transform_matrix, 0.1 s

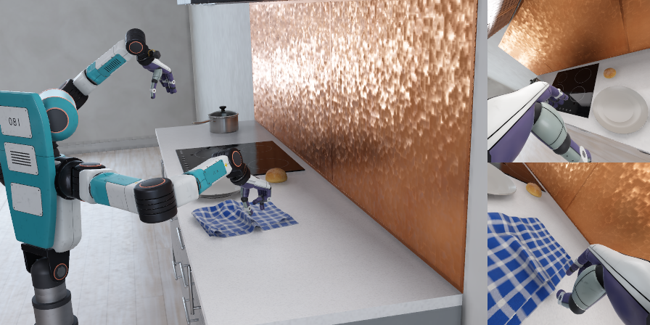R 404 -543 988, 8 0 -100, 95 -29 8, 15, tips 15 24 122, 15 71 123, 6 36 87, -9 31 78, -18 32 70. L 560 -54 1315, 0 0 -100, -100 0 0, 93, tips 15 10 122, 21 -103 119, 4 -105 123, -13 -106 119, -28 -102 98. Camera -1074 -1523 1615, 80 55 -26, 56 -83 -5
right matrix: 0.289 0.954 0.079 0.404 0.957 -0.290 0.000 -0.543 0.023 0.076 -0.997 0.988; gripper: 0.015; thumb: 0.015 0.024 0.122; index: 0.015 0.071 0.123; middle: 0.006 0.036 0.087; ring: -0.009 0.031 0.078; little: -0.018 0.032 0.070
left matrix: -0.001 -1.000 -0.001 0.560 -1.000 0.001 0.000 -0.054 0.000 0.001 -1.000 1.315; gripper: 0.093; thumb: 0.015 0.010 0.122; index: 0.021 -0.103 0.119; middle: 0.004 -0.105 0.123; ring: -0.013 -0.106 0.119; little: -0.028 -0.102 0.098

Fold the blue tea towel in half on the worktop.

right matrix: 0.444 0.895 0.040 0.405 0.896 -0.444 -0.003 -0.538 0.015 0.037 -0.999 0.986; thumb: 0.015 0.023 0.122; index: 0.014 0.071 0.123; little: -0.018 0.032 0.071
left matrix: 0.000 -1.000 -0.001 0.560 -1.000 0.000 0.000 -0.055 0.000 0.001 -1.000 1.314
